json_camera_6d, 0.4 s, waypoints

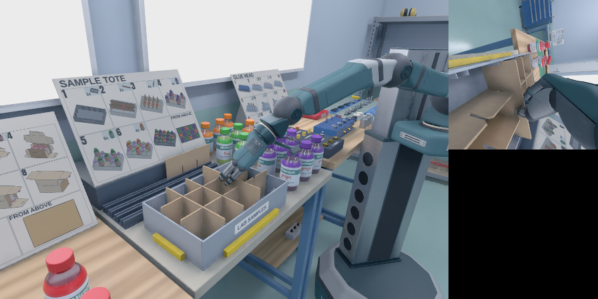R 12 79 734, -51 64 57, -51 31 -80, 0, tips 15 40 124, 21 54 126, 4 52 125. Base. Camera 412, 3 -93 -37
{"arm": {"position": [0.012, 0.079, 0.734], "rotation": [0.691, 0.703, -0.166, -0.508, 0.309, -0.804], "gripper": 0.000, "thumb": [0.015, 0.040, 0.124], "index": [0.021, 0.054, 0.126], "middle": [0.004, 0.052, 0.125]}, "base": [0.000, 0.000, 0.000]}

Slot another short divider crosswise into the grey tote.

{"arm": {"position": [0.012, 0.088, 0.737], "rotation": [0.693, 0.702, -0.166, -0.506, 0.308, -0.806], "gripper": 0.000, "thumb": [0.018, 0.055, 0.119], "index": [0.020, 0.044, 0.122], "middle": [0.004, 0.047, 0.123]}, "base": [0.000, 0.000, 0.000]}
